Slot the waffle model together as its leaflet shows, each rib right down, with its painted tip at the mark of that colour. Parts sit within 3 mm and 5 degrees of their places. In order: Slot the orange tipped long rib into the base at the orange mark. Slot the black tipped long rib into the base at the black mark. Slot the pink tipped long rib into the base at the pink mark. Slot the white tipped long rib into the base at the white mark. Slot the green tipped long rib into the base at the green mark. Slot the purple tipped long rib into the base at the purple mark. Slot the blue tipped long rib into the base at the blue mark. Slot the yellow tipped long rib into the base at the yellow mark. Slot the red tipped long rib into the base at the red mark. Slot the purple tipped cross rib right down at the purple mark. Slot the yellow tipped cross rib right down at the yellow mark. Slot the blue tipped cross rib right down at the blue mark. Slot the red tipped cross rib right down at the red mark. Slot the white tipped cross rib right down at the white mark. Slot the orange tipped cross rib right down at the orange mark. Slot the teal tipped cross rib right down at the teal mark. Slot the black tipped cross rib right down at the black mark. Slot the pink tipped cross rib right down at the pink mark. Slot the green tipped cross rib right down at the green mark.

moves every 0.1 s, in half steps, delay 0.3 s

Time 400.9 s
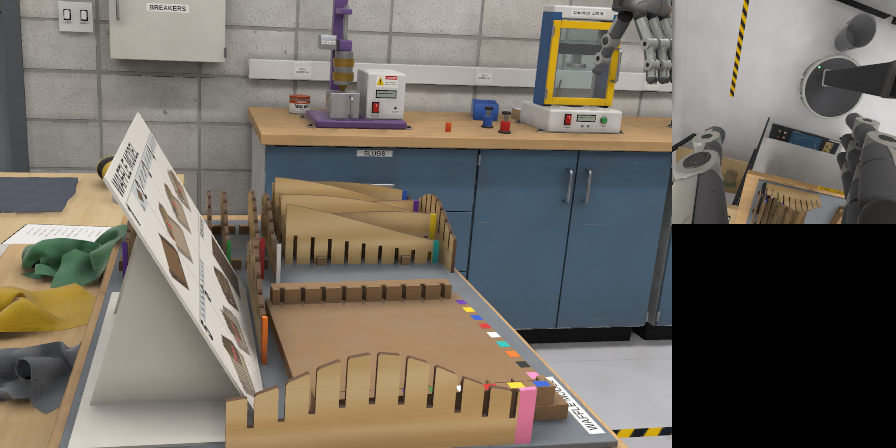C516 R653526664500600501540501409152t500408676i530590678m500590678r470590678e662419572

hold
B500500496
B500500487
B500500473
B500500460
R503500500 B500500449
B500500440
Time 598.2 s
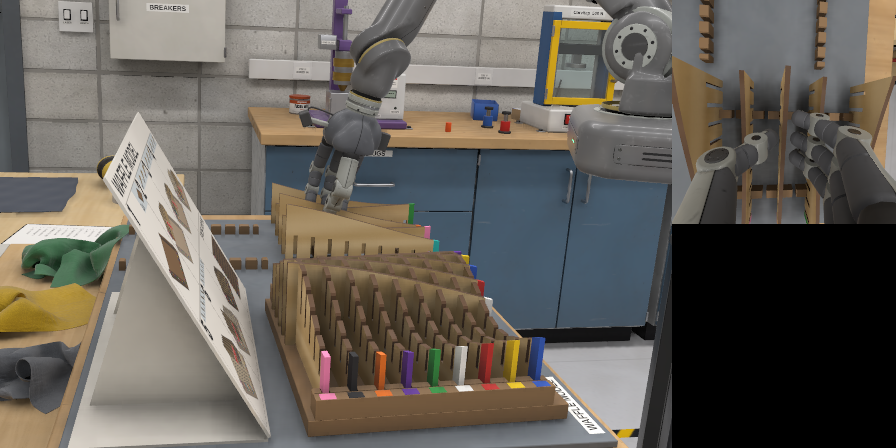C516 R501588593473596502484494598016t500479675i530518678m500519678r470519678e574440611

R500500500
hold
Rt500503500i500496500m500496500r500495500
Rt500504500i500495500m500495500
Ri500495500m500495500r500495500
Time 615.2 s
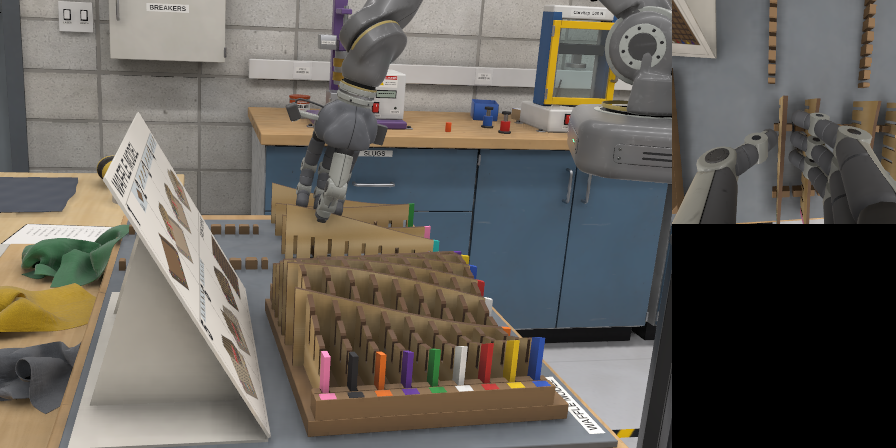C516 R499582564476597503484493598016t500480676i530519679m500519678r470518678e568439599

hold
hold
Rt500505500i500494500m500495500r500495500
hold
Ri500494500r500495500
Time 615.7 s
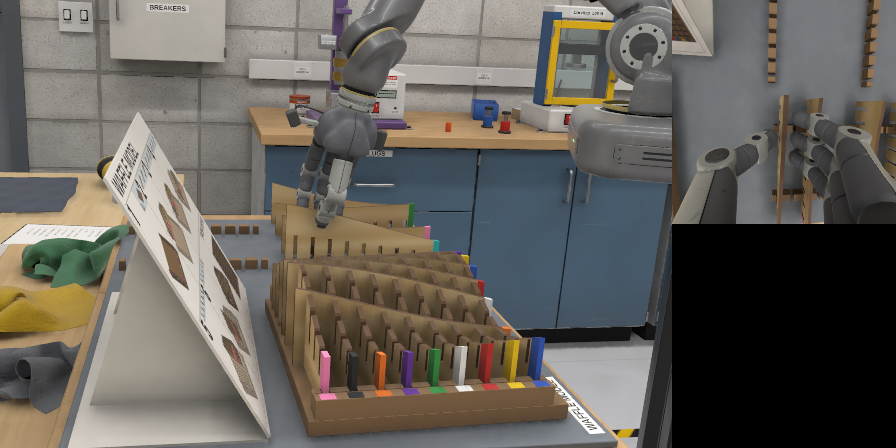C516 R499583564476597503484493598016t500480676i530519679m500519678r470518678e567439598

Rt500505500i500494499m500495500r500495500
Rt500505500i500494499m500495500r500495500
Rt500505500i500494500m500495500r500495500
R500494500t500499500i500499500m500495500r500499500
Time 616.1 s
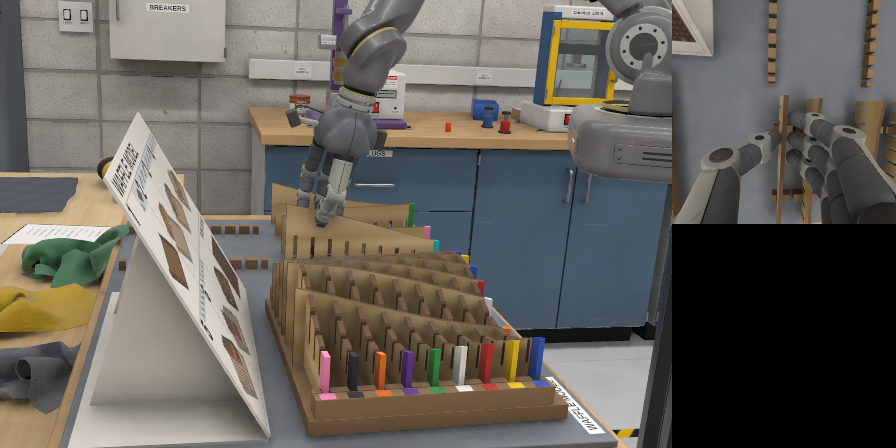C516 R499583564476597503484493598006t500484676i530512679m500514678r470513678e567439598

R500486500t500511495i500494497m500495497r500494497
R500478500t500522489i500489494m500490495r500489494
R499470499t500530483i500485493m500487493r500485493
R499470499
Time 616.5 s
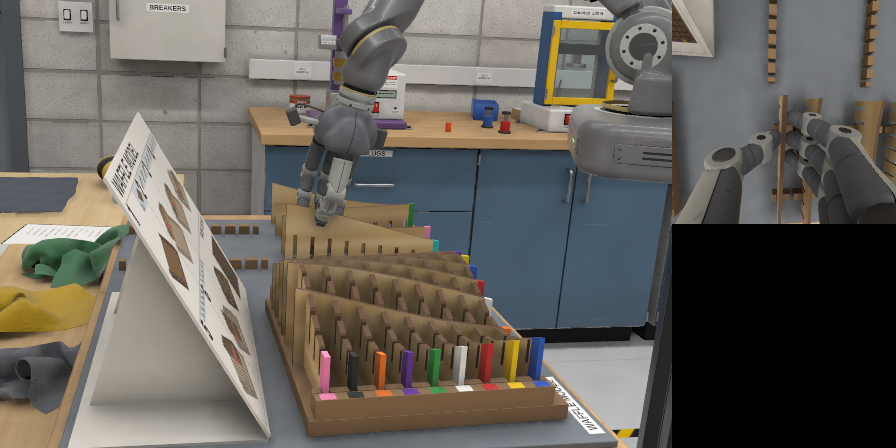C516 R499582564476597503484493598003t500484677i530510679m500511679r470511679e567439598

R500478500m500486494
R500490500t500527485
R500496500
hold
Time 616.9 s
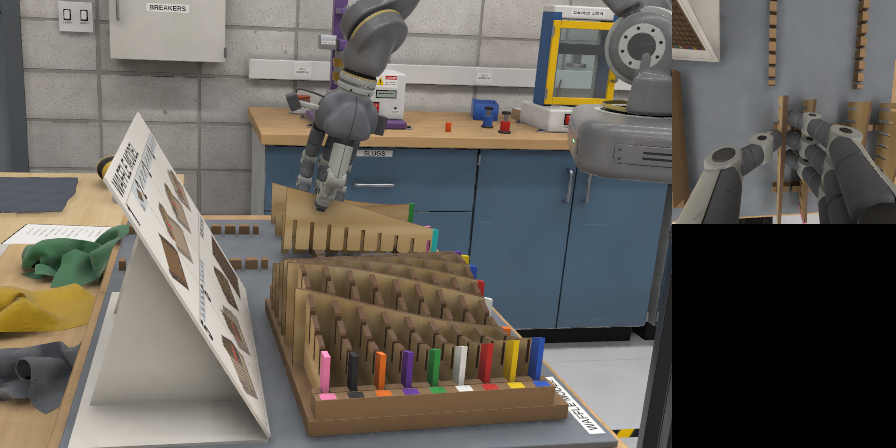C516 R498576564476597503484493598000t500487675i530509678m500510678r470510678e571436599

hold
R502486482e504498499
R503472459
R504464434
R504464412501498499500
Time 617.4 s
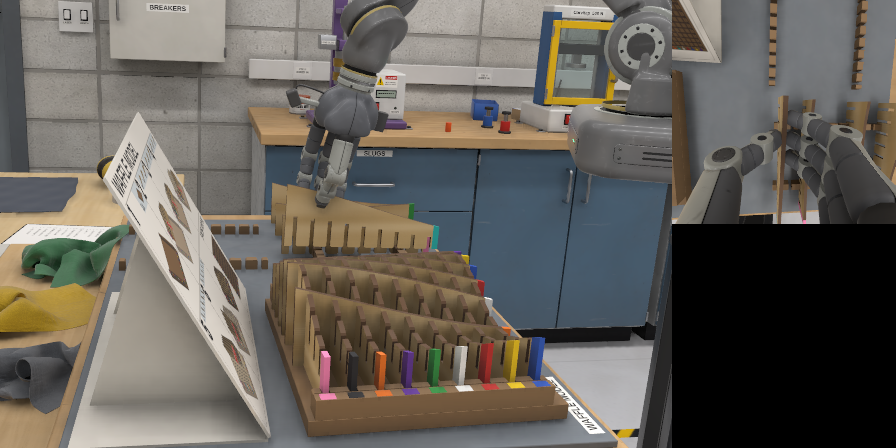C516 R499575564476597503484493598000t500487675i530509678m500510678r470510678e572435599

R507466404
R507466404e490496460
R510466404e489498464
R508466406501500499500e488500460
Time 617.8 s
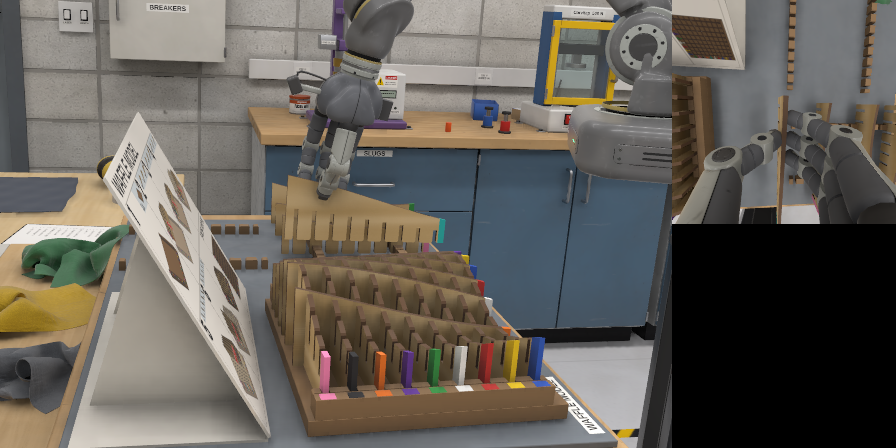C516 R500567548476597503483493598000t500487675i530509678m500510678r470510678e573433590

R506464403e488502457
R507464401501498499500e486504456
R510466401e484506455
R510470401
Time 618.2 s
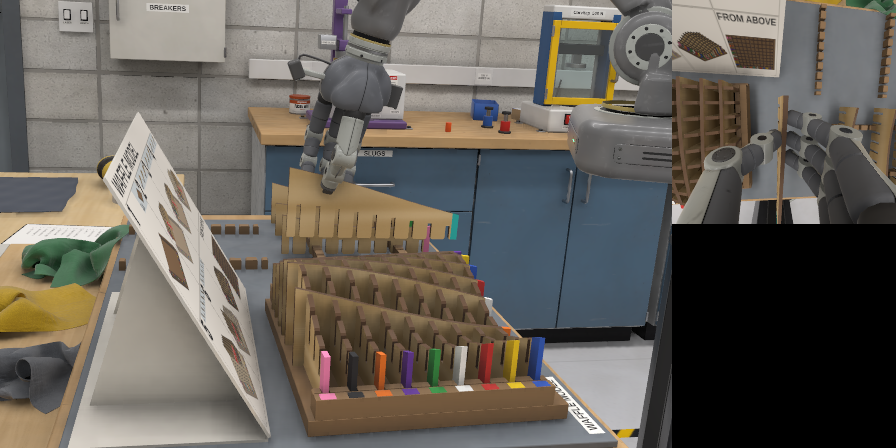C516 R501560527477597504483492598000t500487675i530509678m500510678r470510678e570432581

R510472401
R512476400500498497500
R512476400
R510478401e478524444
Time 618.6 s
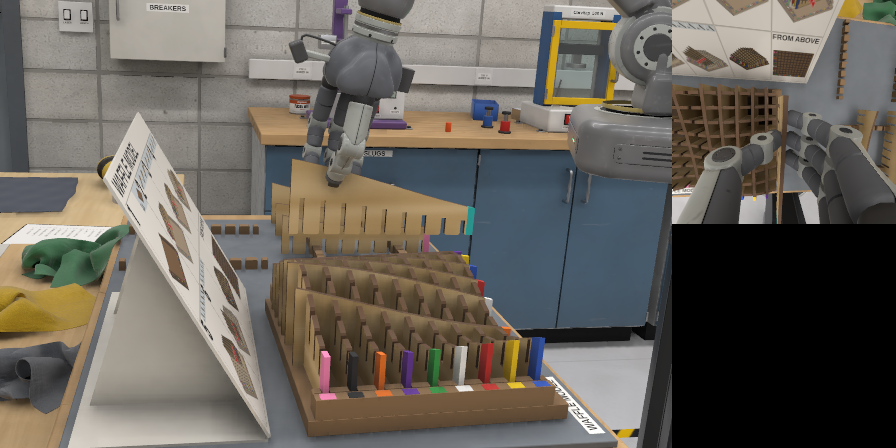C516 R503553508477597505483491598000t500487675i530509678m500510678r470510678e567434573

R509484400e477530440
R507492401500498500500e479532435
R506504421e481530444
R505516446
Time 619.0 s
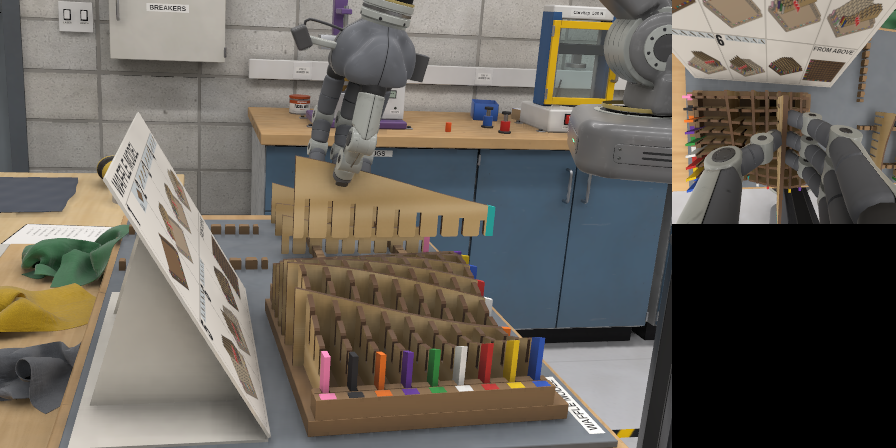C516 R506547482478598505482491598000t500487675i530509678m500510678r470510678e562439557

R501518475
R500516492
hold
R501502499
